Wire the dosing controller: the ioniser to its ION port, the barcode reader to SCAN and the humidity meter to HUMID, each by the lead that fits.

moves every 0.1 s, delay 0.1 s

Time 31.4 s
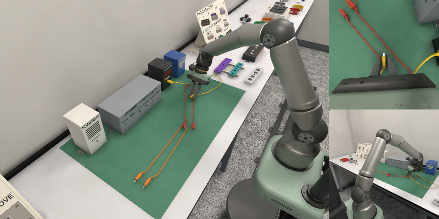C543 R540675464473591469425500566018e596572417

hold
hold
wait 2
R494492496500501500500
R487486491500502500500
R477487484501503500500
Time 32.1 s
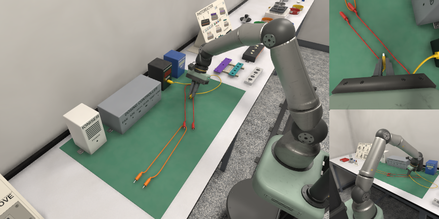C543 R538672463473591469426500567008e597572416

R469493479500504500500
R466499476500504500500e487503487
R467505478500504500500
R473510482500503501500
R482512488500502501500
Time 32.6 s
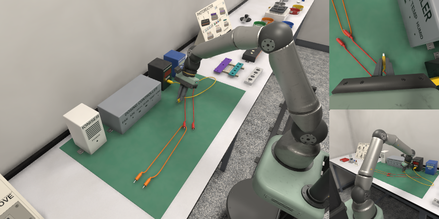C543 R521671451471592472430500572008e592572410

R491510493
R496508497500501500510
hold
hold
hold
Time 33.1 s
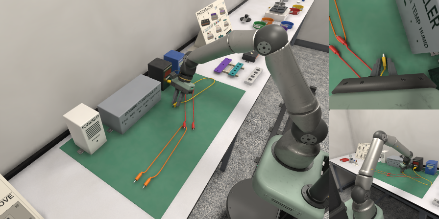C543 R518675449470591472432500573018e589574410

R500499501
R502494503
R505488505500500500510
R506486505
R506487505
R504492504
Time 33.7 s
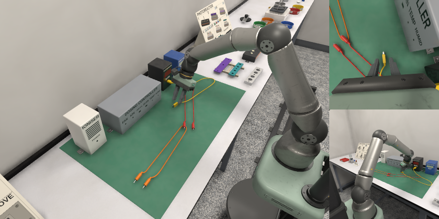C543 R519671450470591472432500573028e591573410

hold
hold
hold
hold
R500500495497499496490
R501500490493499493500
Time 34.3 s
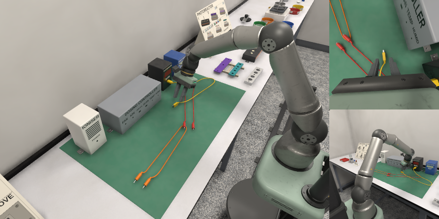C543 R520669451470591472432500573028e592572409

R502503488491498491500
R503505488491498490500
R501507492493499494500
R500508497
R499506501502500502500
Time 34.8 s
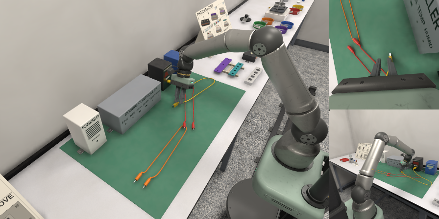C543 R521671446484590459431520570018e586577412

R496503502506500505500
R495503504509500509500
R493504505511500512500e511488489
R493506505513500513500
R493507505514500514500
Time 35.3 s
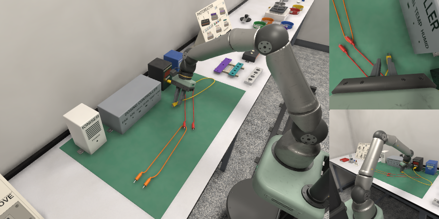C543 R519672448473591470430503571018e590573409

R495506503513501514500
R496505503512503513500
R497503504511503510500
R497501504508502507500
R496500504502502501500
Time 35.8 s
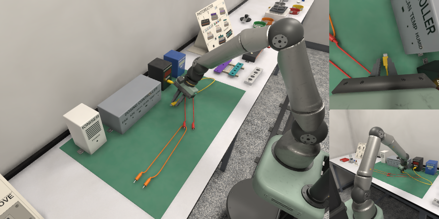C543 R517675450451587493436469570018e597568406

R496500505495503495500
R496501504490502491500
R498503503487502489500
R499505502486502488500
R499506501487502488500
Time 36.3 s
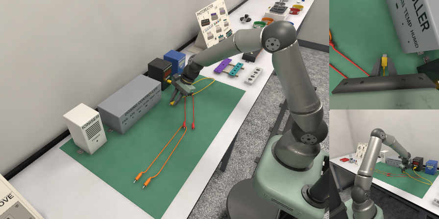C543 R515676452459590485436483575018e592571408

R499505501492502492500
hold
hold
R500501500500499501482
hold
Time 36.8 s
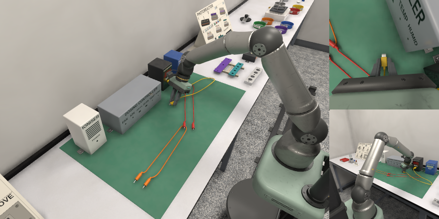C543 R514677453469592475437500578018e586576412

R500501500500500500500
hold
hold
hold
R500493498500501500500
R499485496500503500500
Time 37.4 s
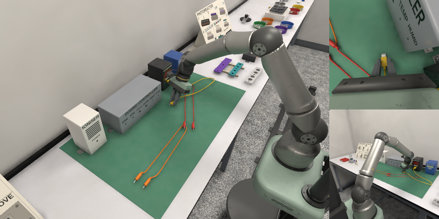C543 R515677453469591474437500578015e586576412

R497478489500510500500e509487481
R495478482500518500500
R493482477501525500500
R491488476500529500500
R489493475500531500500
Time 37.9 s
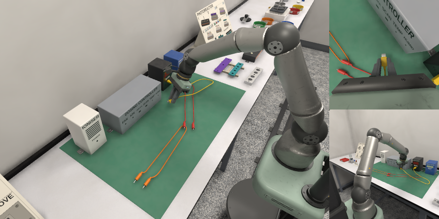C543 R512667444462592486465500594015e592569401

R488496477500531500500
R486497478500531500500
R485499479500532499500e493502464
R482500481500532499500e486508460
R478501484501530500500e480514460
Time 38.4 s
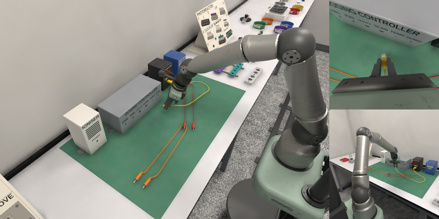C543 R504665432461592509524500597015e593566384

R475502491501526500500e474519466
R473504497500521500500e472522476
R477505504500512500500e477519489
R484504507500505501500e485513499
R492502504
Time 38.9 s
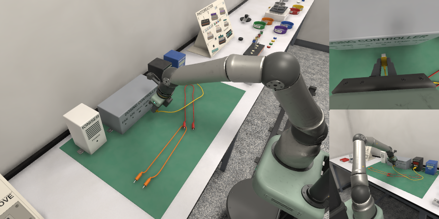C543 R491667430468592524558499582015e579576369

hold
R500500500
hold
R500500501
R497500504
R494500507
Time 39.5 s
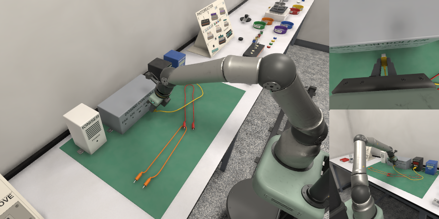C543 R490667431467592523558500581015e577578369

R493499507
R494499505
R496500504
R495500503
R495500504
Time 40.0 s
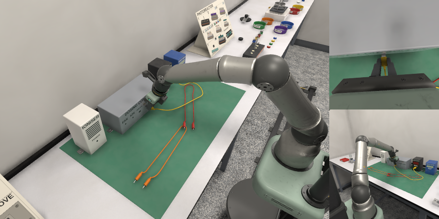C543 R487667434467592523558500581015e575580372

R493498505500500500500
R492499506
R491499507
R492499506
R495499504
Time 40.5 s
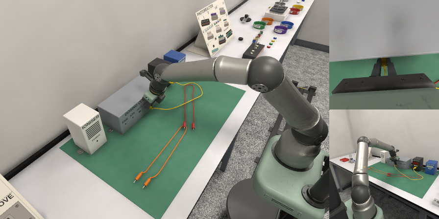C543 R485667435470593522558500581015e572582373

R497499502
R500499500
hold
R501499500
hold
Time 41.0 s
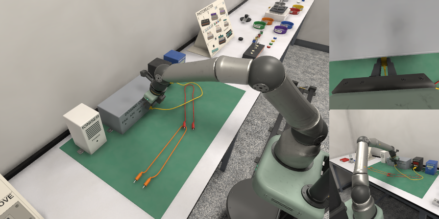C543 R485667435468592523558500581015e573581373

hold
R501499500500500500512
hold
hold
hold
R501496499
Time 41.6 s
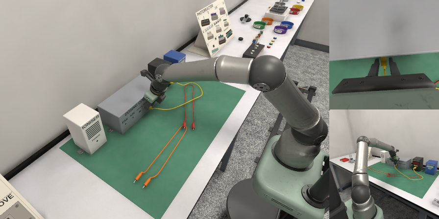C543 R485667435468592523558500581027e573581373

R504489497500499500500
R510483495500494500500
R517479493501486501500
R520480493501479502500
R521486494500473501500
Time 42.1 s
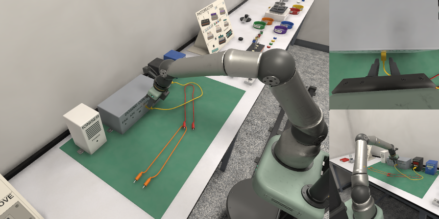C543 R489660433465592520549500587027e580575374

R520493495500469501500e526482524
R520496495500468502500e522486523
R520498495500469502500
R519500497500469501500
R519500496499468501500
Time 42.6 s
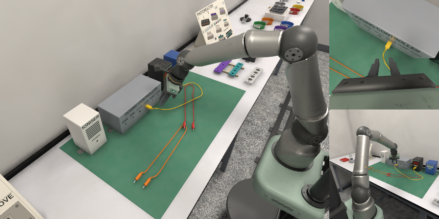C543 R501656430457590498495500600027e595565386

R519501496499468501500
R519502496499469502500
R519503496499469502500
R521503497499468501500
R521504497498468501500
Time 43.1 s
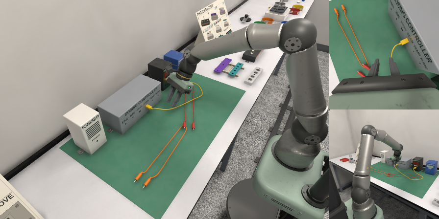C543 R511656427463589472439499579027e598564396

R521505496498469501500e491507510
R521506496498469500500
R520507495498471500500
R519509496498475500500
R514509494499481500500
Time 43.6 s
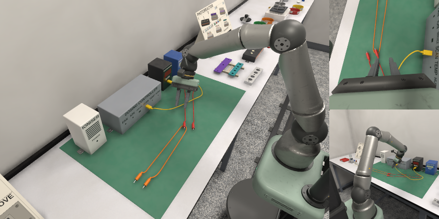C543 R523659425484587453405500532027e595568402

R509511493500488500500
R504509494500494500500
hold
R500501500
R500500500500500500500
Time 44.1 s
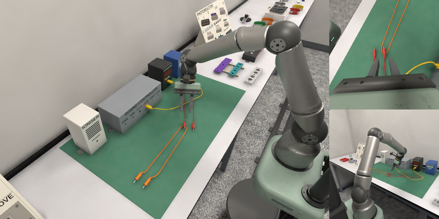C543 R527664422494586450401500511027e593569403

hold
R500504497499500500500
R499511491498499500500
R498518486497499500500
R498521483497499500500
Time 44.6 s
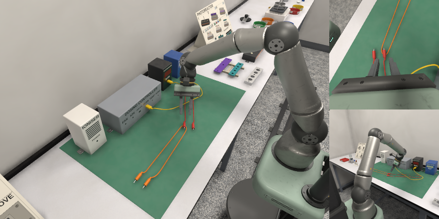C543 R527667420495585448401500510027e592569403

R498520486498499500500
R499515489499499500500
R499511493
R499506496
R500503498
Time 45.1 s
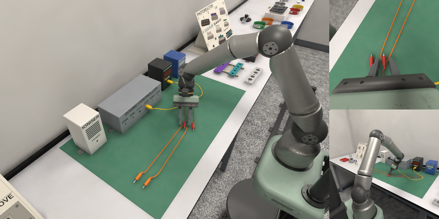C543 R526676413496584446400500509027e588572404

hold
R500500500
R500500500500500500472
hold
hold
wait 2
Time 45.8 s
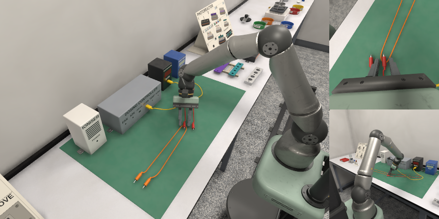C543 R526676413496584446400500509022e588572404

hold
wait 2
R498492499500501500500
R494484497500504500500
R484480491500511500500
R473480484500519499500
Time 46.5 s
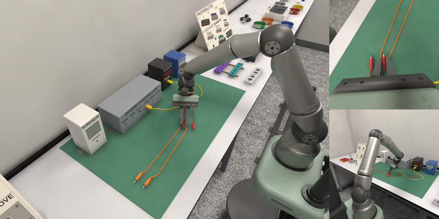C543 R525672412494584446401500512011e590571403

R465484479500526499500e504494481
R461489477500531499500
R460493476499532499500
R460495477499532499500
R460497477499533499500
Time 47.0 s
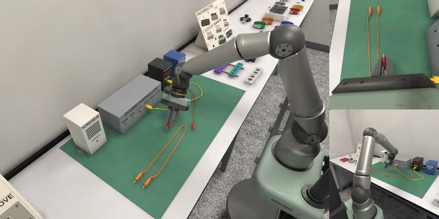C543 R506665402471584454418503557011e592568394

R461498477500533499500
R461499478500533499500
R461500479499533499500
R462501480499533499500e485511461
R461501480499533500500e482516453
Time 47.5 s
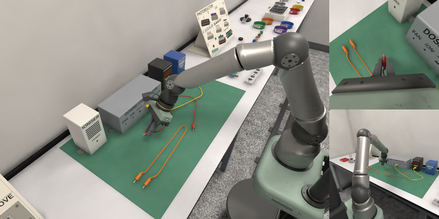C543 R484664390452585478468507594011e588569381

R460501479499533500500
R460501481499533500500
R457502482499532500500
R456502483499531501500
R458503488500527501500
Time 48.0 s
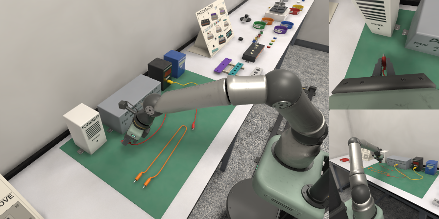C543 R461664380448585507529510595011e575585354

R463504494500520501500
R472506501500512501500
R482505505
R491502504
R498501502499500500500
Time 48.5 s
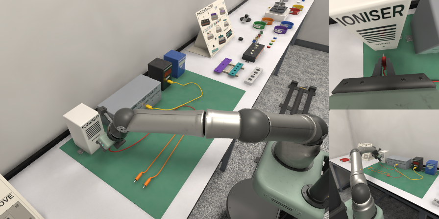C543 R444666378452585523558510581011e561607348

R500500499
hold
hold
hold
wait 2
R497500504501501500500
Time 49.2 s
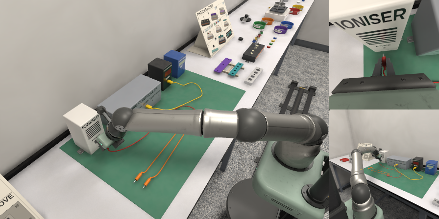C543 R443667378452585523558511581011e560608348

R494501508
R493501508
R494500506
R495500503
R496500503
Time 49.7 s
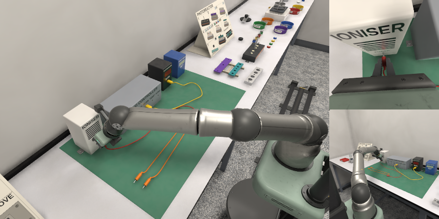C543 R440667381453585524558510581011e557610351

R495500504
R493500505
R492500506
R491500507
R491500507
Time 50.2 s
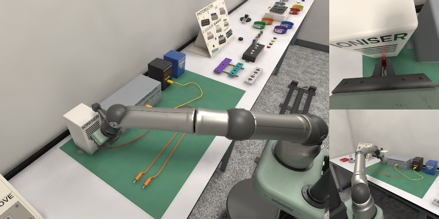C543 R439667382454586523559510580011e555613355

R495500504
R498500502
R500500501
R501500500
hold
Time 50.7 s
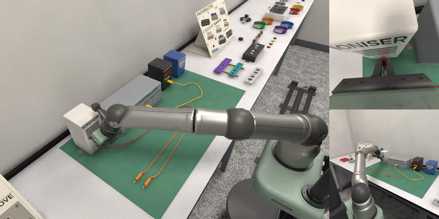C543 R438667383453585523558510581011e555613355

hold
R501500501500500500517
hold
hold
hold
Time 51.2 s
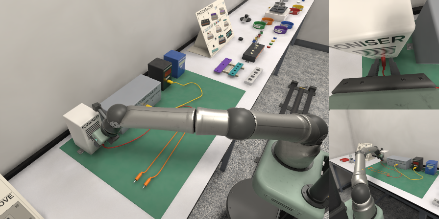C543 R438667383452585523558510581028e556612354

R501499499
R505493498
R511486499500498500500e510485491
R522482502500492500500
R532482505500486499500
R542484512500478498500
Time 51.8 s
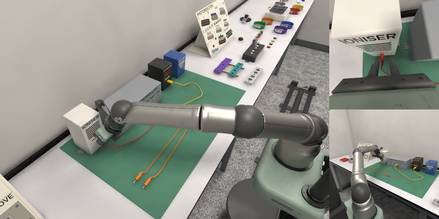C543 R444662383451585521554510584028e561604351

R549490517501472497500
R551493520501469497500
R550496519502467497500
R549498521502467498500
R549499521502467498500e525478538
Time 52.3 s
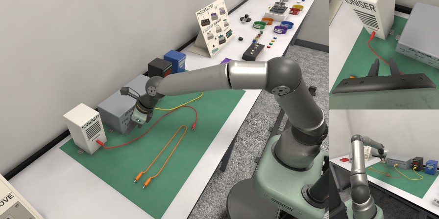C543 R470656391450586496505507600028e580575367

R548500522502467498500e520485532
R547501521502467498500e516489529
R548502523502467498500e513491526
R548503524502467498500e511494522
R549504525502466498500e509497519
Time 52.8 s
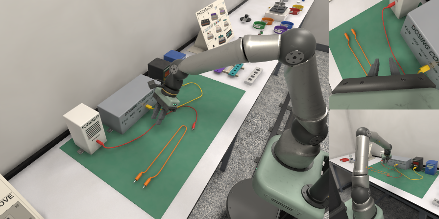C543 R496656402462588472445503584028e593566384

R549504525502467499500e507498517
R549505525502467499500e507498515
R549506524502467500500e506498513
R545508522502471500500
R538509518502477499500
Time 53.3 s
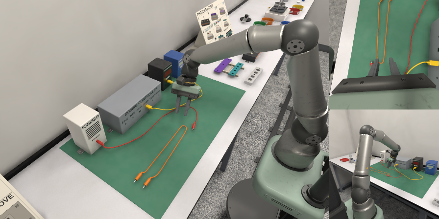C543 R524658414485590459406500535028e599564393

R526511510501484499500
R514511504500491500500
R507508501
hold
hold
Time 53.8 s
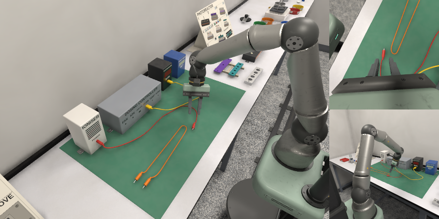C543 R536663419495590457400499509028e600564395

hold
hold
R500507496501505499500
R500516492501510499500
R500521489500512500500
R500523489500513500500
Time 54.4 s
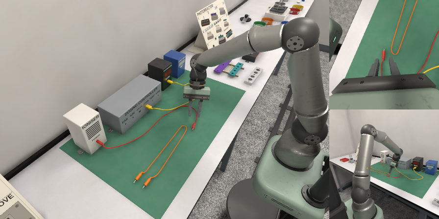C543 R536667417493591459401500517028e600564395

R500520490500509500500
R499516493500504500500
R499510496
R499505497
R499502499
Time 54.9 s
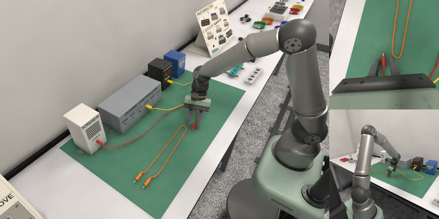C543 R536677412488591460405501530028e598564394

R500501500
hold
R500500500500500500472
hold
hold
hold
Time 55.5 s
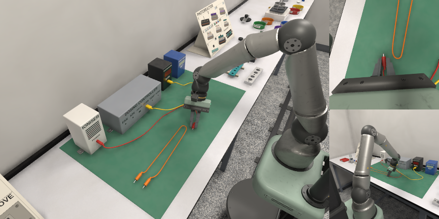C543 R536677412488591460405500530011e598564394

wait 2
R498492500500501500500
R495483499500504500500
R488478498500512500500
R479479496500520500500
R472484495500526500500
